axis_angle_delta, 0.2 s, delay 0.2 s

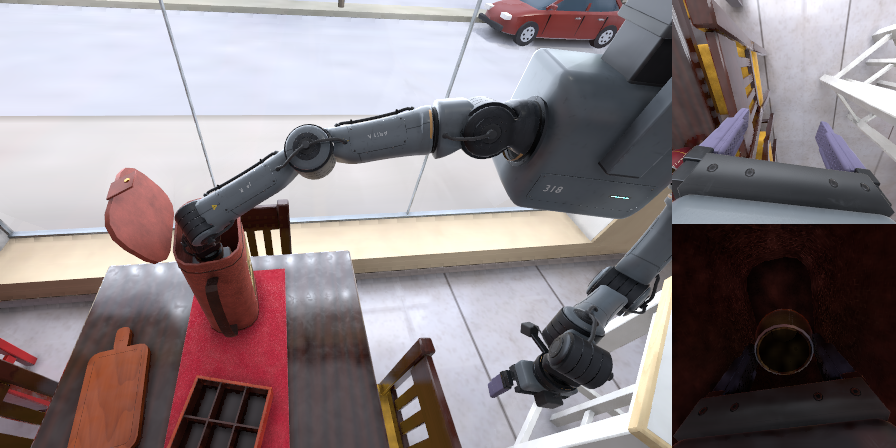R 176 -815 915, -2 3 -100, -38 93 3, 76. L 387 -64 982, 0 0 -100, 0 100 0, 94. Base. Camera 617 -487 1700, -68 -3 -74, -11 99 7

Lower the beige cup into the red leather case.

right position: 0.0 0.0 -1.3; rotation: 0.61 -0.62 -0.49 0.1; gripper: 7.2
left position: 0.0 0.0 -1.3
base: 0.0 0.0 0.0
